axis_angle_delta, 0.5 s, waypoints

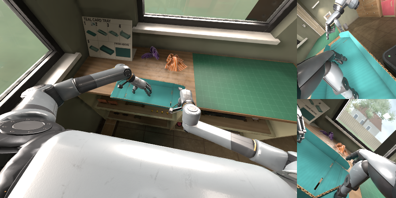R 485 -137 861, 42 0 -91, 91 1 42, 71, tips 17 -14 122, 29 105 124, 6 44 75, -13 40 67. L 500 130 817, -1 -3 -100, -5 100 -3, 96, tips 17 11 121, 29 -106 123, 6 -107 125, -18 -107 121. Base. Head 10 60. Camera 111 10 1424, 49 9 -86, 17 -98 0

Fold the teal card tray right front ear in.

right position: 3.0 3.4 0.3; rotation: -0.25 0.96 -0.12 0.2; gripper: 7.0; thumb: -0.1 0.1 0.1; index: 0.0 0.0 0.0; middle: 0.0 0.0 0.0; ring: 0.0 0.0 0.0
left position: -0.5 0.6 -2.1; rotation: 0.57 0.74 -0.36 2.3; gripper: 8.6; thumb: -0.4 -0.3 0.1; index: 0.0 0.0 0.0; middle: 0.0 1.4 0.3; ring: 0.0 0.0 0.0
base: 0.0 0.0 0.0
head: -0.1 -0.1
